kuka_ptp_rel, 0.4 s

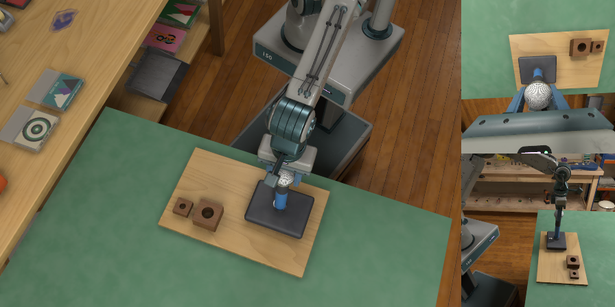R joints -52 33 -36 86 21 67 173, 550 256 206, 0 0 -100, 34 -94 0, 48. Torso joints 530. Camera 980 495 1172, -36 -33 -87, -63 78 -3

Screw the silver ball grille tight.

PTP_REL {A1 -1.01, A2 0.47, A3 -1.62, A4 -0.06, A5 1.10, A6 0.32, A7 0.11}
GRIP(73.4)
